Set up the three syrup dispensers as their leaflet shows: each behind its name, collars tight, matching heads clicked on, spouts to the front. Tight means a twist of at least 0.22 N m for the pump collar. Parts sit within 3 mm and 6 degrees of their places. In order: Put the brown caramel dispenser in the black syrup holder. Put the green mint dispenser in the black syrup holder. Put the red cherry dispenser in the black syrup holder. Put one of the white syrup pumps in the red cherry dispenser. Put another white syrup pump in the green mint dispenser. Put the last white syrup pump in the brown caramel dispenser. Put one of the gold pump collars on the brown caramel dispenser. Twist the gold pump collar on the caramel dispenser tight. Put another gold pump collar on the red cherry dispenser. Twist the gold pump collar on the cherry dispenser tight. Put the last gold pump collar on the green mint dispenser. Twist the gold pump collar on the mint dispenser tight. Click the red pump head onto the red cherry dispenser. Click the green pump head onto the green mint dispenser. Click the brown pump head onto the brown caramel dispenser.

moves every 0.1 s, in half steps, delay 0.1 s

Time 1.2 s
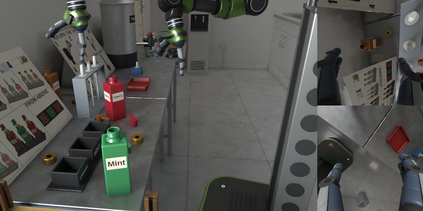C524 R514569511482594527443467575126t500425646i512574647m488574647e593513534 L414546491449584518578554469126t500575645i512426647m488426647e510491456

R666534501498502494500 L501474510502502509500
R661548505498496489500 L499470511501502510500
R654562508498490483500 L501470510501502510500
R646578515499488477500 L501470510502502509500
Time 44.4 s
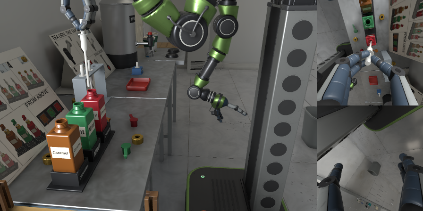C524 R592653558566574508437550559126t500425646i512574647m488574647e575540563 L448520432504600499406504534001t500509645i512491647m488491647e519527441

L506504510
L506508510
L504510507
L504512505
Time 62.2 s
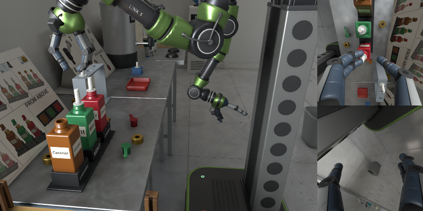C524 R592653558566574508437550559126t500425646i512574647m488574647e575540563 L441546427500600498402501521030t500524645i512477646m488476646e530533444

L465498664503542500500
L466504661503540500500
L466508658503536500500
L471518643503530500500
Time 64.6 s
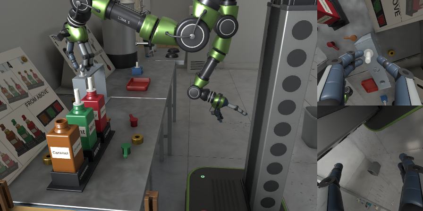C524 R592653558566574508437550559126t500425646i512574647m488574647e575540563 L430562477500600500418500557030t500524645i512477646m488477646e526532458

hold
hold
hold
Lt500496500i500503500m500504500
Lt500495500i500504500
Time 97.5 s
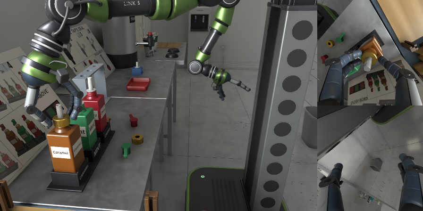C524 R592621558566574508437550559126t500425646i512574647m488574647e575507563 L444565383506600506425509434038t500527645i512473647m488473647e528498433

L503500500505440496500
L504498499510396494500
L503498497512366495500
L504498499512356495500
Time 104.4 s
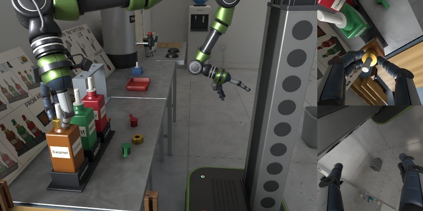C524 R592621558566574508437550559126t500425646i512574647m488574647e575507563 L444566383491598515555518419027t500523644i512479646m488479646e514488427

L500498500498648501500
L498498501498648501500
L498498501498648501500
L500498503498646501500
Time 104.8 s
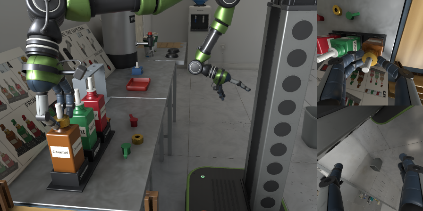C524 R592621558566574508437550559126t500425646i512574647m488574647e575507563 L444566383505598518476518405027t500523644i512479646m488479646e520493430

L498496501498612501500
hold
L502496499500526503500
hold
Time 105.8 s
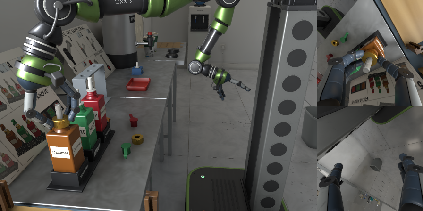C524 R592621558566574508437550559126t500425646i512574647m488574647e575507563 L443566383513598511426517435028t500524645i512478647m488479647e524495430

Lt500503499i500497499m500497499
Li500497500m500497500
Lm500498500
Lt500499500
L503498503500484500500
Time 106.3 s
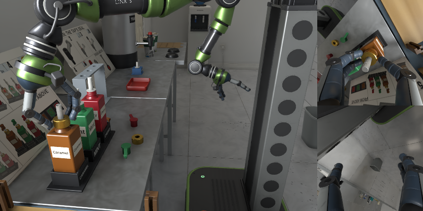C524 R592621558566574508437550559126t500425646i512574647m488574647e575507563 L443566383513598511426517435035t500527644i512475646m488475647e524495430

L504498502500440500500
L506498500500396500500t500500501i500498500m500498500
L506498498500366500500t500502501
L506498498497354500500m500498500
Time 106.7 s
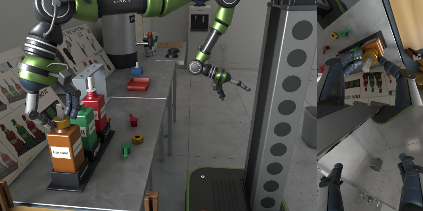C524 R592621558566574508437550559126t500425646i512574647m488574647e575507563 L444566383510598515446518418035t500526644i512474647m488474647e523495431

L507498499497350500500
L506498500497348500500t500501500m500499500
L506496500497348500500
L507496502499348498500t500501500
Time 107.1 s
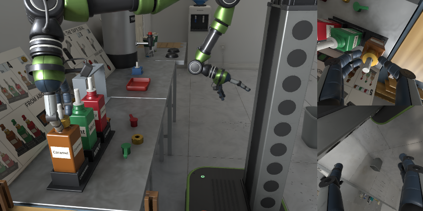C524 R592621558566574508437550559126t500425646i512574647m488574647e575507563 L444566383495598517524518405038t500528645i512472647m488473647e518492429

L505496503499350498500
L505496503499350498500
L504498505502350499500
L504498505502350499500
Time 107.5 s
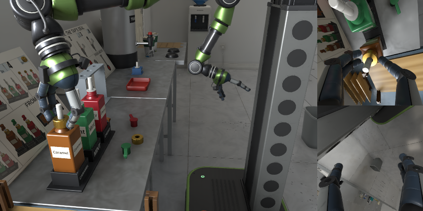C524 R592621558566574508437550559126t500425646i512574647m488574647e575507563 L444566383484598507588518456039t500529645i512472647m488472647e512487426

L502496506502350499500
L502496506502350499500
L502496506502350499500
L504496505502368499500
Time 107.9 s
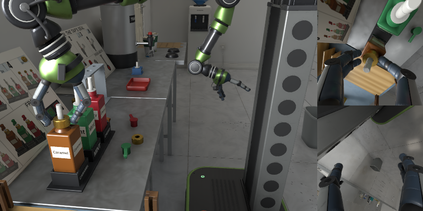C524 R592621558566574508437550559126t500425646i512574647m488574647e575507563 L444566384483598493591518537039t500529645i512472647m488472647e510483422

L504496505502410499500
hold
hold
hold
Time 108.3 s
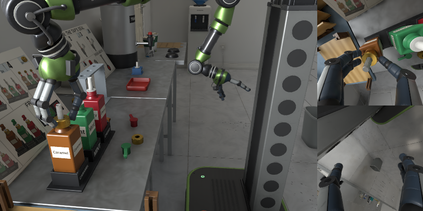C524 R592621558566574508437550559126t500425646i512574647m488574647e575507563 L444565384491599485555517582039t500529645i512472647m488472647e511483421

hold
Lt500498500i500503500m500503500
Lt500496500i500505500m500505500
Li500505500m500505500
Lt500496500i500505500m500505500
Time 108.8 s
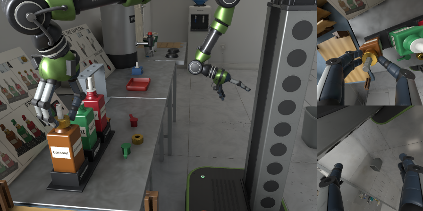C524 R592621558566574508437550559126t500425646i512574647m488574647e575507563 L444566384491599485553517583035t500527645i512475647m488475647e511484421

Lt500496501i500505500m500505500
Lt500501500i500502500m500501500
Lt500494498i500505498m500505498
Lt500484494i500512496m500512496
Lt500476490i500518493m500518493
Lt500478491m500517494
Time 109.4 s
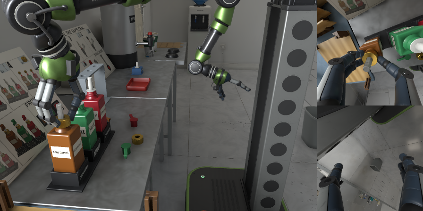C524 R592621558566574508437550559126t500425646i512574647m488574647e575507563 L444566384491599486554517583028t500524645i512479646m488479646e511484421

L501498502500502500500i500518494m500518494
L503498500498534501500
L504496499498576501500
L504498499500610500500
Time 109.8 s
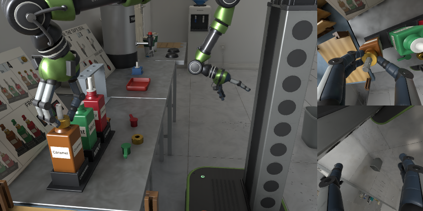C524 R592621558566574508437550559126t500425646i512574647m488574647e575507563 L444566384490599486557517581026t500522644i512479646m488479646e511483421

L506498498500626500500
L506498498499632498500
L504498499499634498500
L504498499499634498500
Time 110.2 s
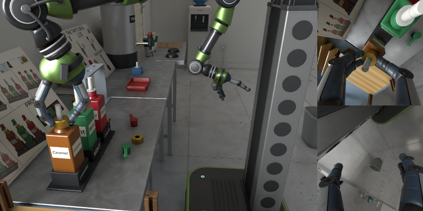C524 R592621558566574508437550559126t500425646i512574647m488574647e575507563 L445566383483598495594518529026t500522644i512479646m488479646e510483422

L503498497499632498500
L503496497499616498500
L502496499499596498500
L500496500499580498500
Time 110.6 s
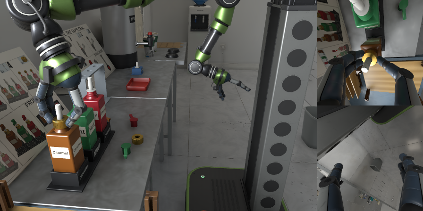C524 R592621558566574508437550559126t500425646i512574647m488574647e575507563 L445566383484598508589518459026t500522644i512479646m488479646e512486425

L500498500499572498500
L501498502498568501500
L500498500498568501500
L500496500498568501500
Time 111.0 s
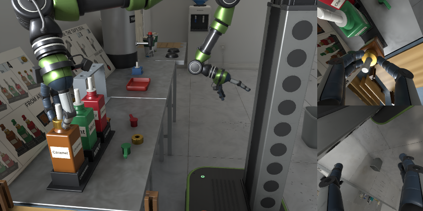C524 R592621558566574508437550559126t500425646i512574647m488574647e575507563 L444566383489598514563517425026t500522644i512479646m488479646e514488427

L500496500498568501500
L500496500498566501500
L500498500500566500500
L500498500500566500500
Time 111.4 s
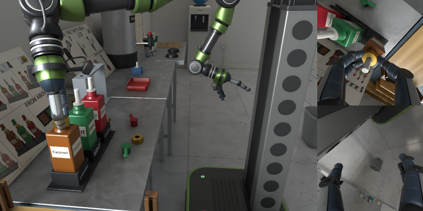C524 R592621558566574508437550559126t500425646i512574647m488574647e575507563 L444566383495598517530518406026t500522644i512479646m488479646e517491429

L500498500498566501500
L501496502498556501500
L501496502498542501500i500519493
L501498502500492500500
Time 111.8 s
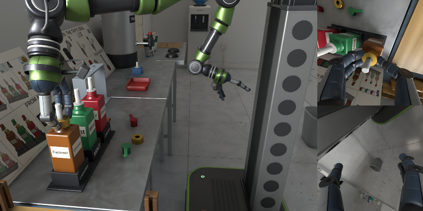C524 R592621558566574508437550559126t500425646i512574647m488574647e575507563 L444566383500598518499518402026t500522644i512479647m488479646e520493430

hold
hold
hold
hold
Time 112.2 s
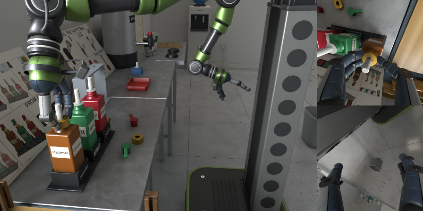C524 R592621558566574508437550559126t500425646i512574647m488574647e575507563 L444566383501598518498518402026t500522644i512479646m488479646e519492430

Lt500485495i500513496m500513496
Lt500496499i500504499m500504499
Lt500501500i500499500m500499500
Lt500502500i500498500m500498500
Lt500503500i500497500m500497500
Lt500504500i500495500m500495500
Lt500510501i500488500m500489500
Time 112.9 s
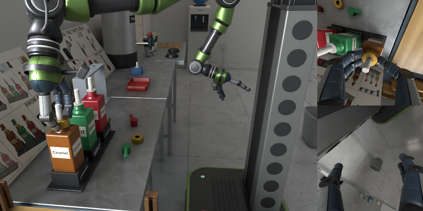C524 R592621558566574508437550559126t500425646i512574647m488574647e575507563 L444566383501598518499518402032t500525645i512477647m488476647e519492430

Lt500508501i500491500m500491500
hold
hold
L503490500
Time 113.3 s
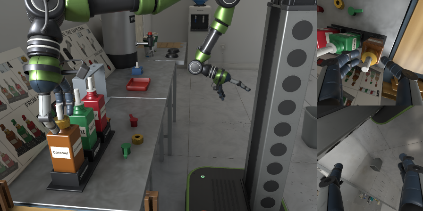C524 R592621558566574508437550559126t500425646i512574647m488574647e575507563 L444566383501598518499518402051t500534646i512467647m488467647e519492430

L503458500
L502422506500496503500
L497388524498482507500
L493376549499466514500
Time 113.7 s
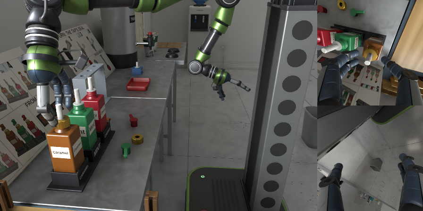C524 R592621558566574508437550559126t500425646i512574647m488574647e575507563 L444559383500598517500517402051t500534646i512466647m488466647e520493430

L485392583501442528500
L480418611504426544500
L479446622509416559500
L478464620514414568500
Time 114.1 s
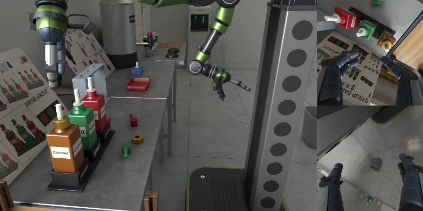C524 R592621558566574508437550559126t500425646i512574647m488574647e575507563 L440542396477596514528520406051t500534646i512466647m488466647e526497436

L481476612524418572500
L482482607531420571500
L482486604542422567500
L479488606552422556500
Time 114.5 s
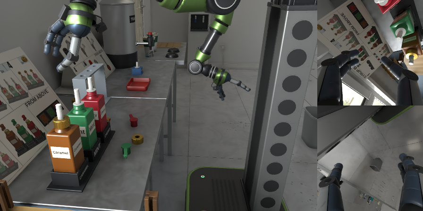C524 R592621558566574508437550559126t500425646i512574647m488574647e575507563 L436538414437578504554547430051t500534646i512466647m488466647e541504446

L476488609561420537500
L471488613571418520500
L470490614577420509500
L471492613581420504500
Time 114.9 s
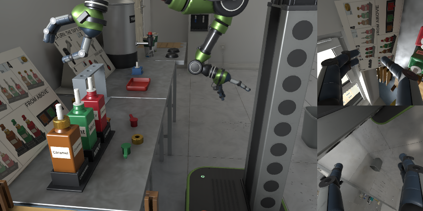C524 R592621558566574508437550559126t500425646i512574647m488574647e575507563 L431535432422563495562576480051t500534646i512466647m488466647e547506451

L471492613582422502500
L471492613582422502500
L473494614584424501500
L473496614582424497500
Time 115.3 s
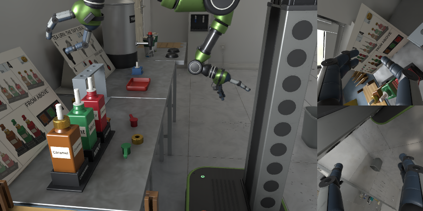C524 R592621558566574508437550559126t500425646i512574647m488574647e575507563 L426535450425565488555572542051t500534646i512466647m488466647e543505452

L470494611579424484500
L468494606573426468500
L467494601566428450500
L465496600559428440500
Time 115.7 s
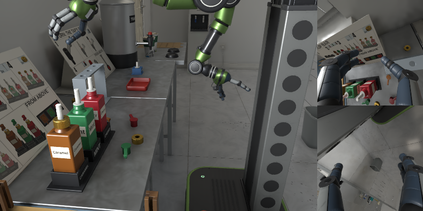C524 R593621558566574508437550559126t500425646i512574647m488574647e575507563 L422534466434574488535544582051t500534646i512466647m488466647e537503455

L466496604551426434500
L466498610543422433500
L464502620535418437500
L465506627528418444500
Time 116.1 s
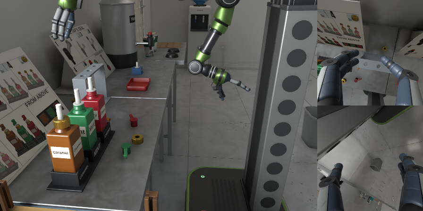C524 R592621558566574508437550559126t500425646i512574647m488574647e575507563 L416535485474596493499507600051t500534646i512466647m488466647e518495459

L470514620520428459500
L475520599513444475500
L486518563506464489500
hold
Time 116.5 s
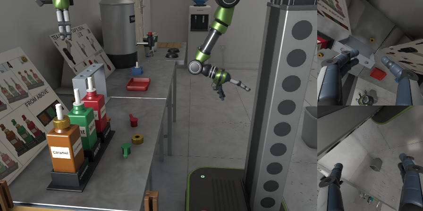C524 R592621558566574508437550559126t500425646i512574647m488574647e575507563 L411538504499600499462501592051t500534646i512466647m488466647e503483468

hold
hold
hold
hold
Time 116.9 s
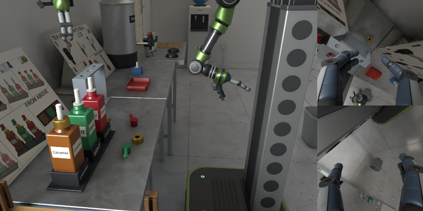C524 R592621558566574508437550559126t500425646i512574647m488574647e576507563 L411539507500600500457500590051t500534646i512466647m488466647e502482469

L502498499
hold
L502498496
hold
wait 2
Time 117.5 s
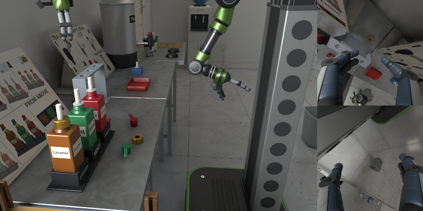C524 R592621558566574508437550559126t500425646i512574647m488574647e575507563 L411539506500600500457500590051t500534646i512466647m488466647e502482469

hold
L502500499
R502506499e497506500 L502504499e496502501
R502516499e497516500 L502514499e496512501
R502530499e497530500 L502528499e496526501
R500542500e497542500 L502540499e496540501
